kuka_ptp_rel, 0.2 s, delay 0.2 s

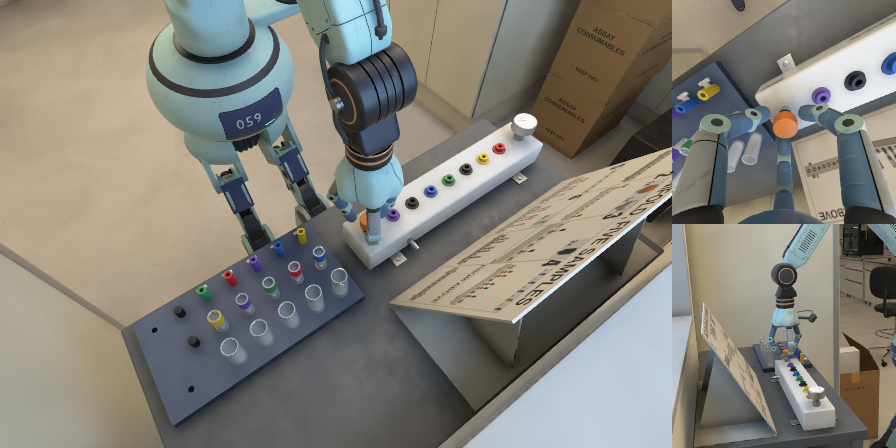R joints -1 30 106 0 36 -32, 468 10 73, 0 0 -100, 84 54 0, 38, tips 0 -26 146, 24 14 147, -24 14 147. Torso joints 280. Base. Camera 746 -203 592, -48 27 -83, 56 83 -5

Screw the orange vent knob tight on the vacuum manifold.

PTP_REL {A1 0.03, A2 0.06, A3 -0.25, A4 -0.01, A5 0.21, A6 -23.98}
GRIP(38.3)
